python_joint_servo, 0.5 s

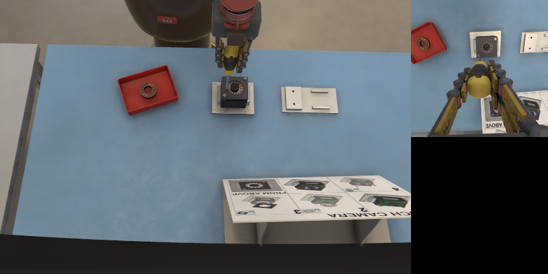R joints -26 -1 33 106 0 43 20, 446 205 245, 0 0 -100, -11 99 0, 30. Torso joints 327. Base. Camera 934 202 1029, -35 -3 -94, -13 99 1
arm.servo_j([-0.457, -0.017, 0.570, 1.844, 0.002, 0.742, 0.342])
arm.gripper.move(0.030)
torso.move(0.327)
base.move(0.000, 0.000, 0.000)

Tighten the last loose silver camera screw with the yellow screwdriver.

arm.servo_j([-0.513, -0.041, 0.568, 1.864, -0.006, 0.749, -0.647])
arm.gripper.move(0.000)
